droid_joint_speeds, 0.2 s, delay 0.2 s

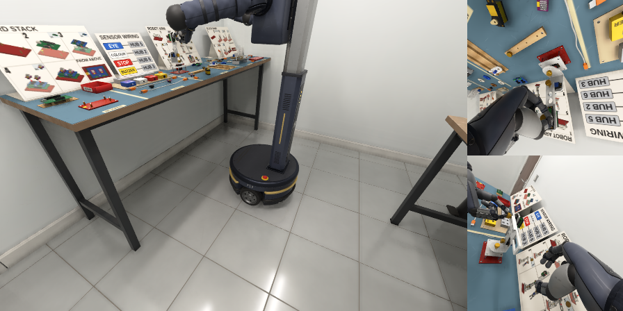R joints 78 29 -60 66 93 -59 -28, 702 -100 1092, 14 21 -97, 55 80 25, 33, tips 15 23 124, 24 71 125, 6 71 125, -10 40 66, -22 39 59. L joints 71 44 -79 115 28 -57 -81, 632 119 1065, 100 1 -2, 1 53 85, 0, tips 18 -39 122, 19 -50 122, 6 -43 64, -10 -41 57, -21 -40 52. Torso joints 729. Base. Camera -368 1203 1127, 39 -74 -55, -88 -48 2

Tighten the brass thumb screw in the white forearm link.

[0.00, 0.00, 0.00, 0.00, 0.00, 0.00, 0.00, 0.66, 0.000, 0.000, 0.000, 0.000, 0.000, 0.000, 0.000, 0.000, 0.000, 0.000, 0.000, 0.000, 0.000, 0.000, 0.000, -0.03, 0.02, 0.04, 0.01, 0.00, 0.07, 0.06, 0.95, -0.004, 0.052, 0.007, -0.011, -0.059, 0.007, 0.000, 0.003, 0.025, -0.002, 0.001, 0.016, 0.002, 0.010, 0.025, 0.000, 0.000, 0.000, 0.00]
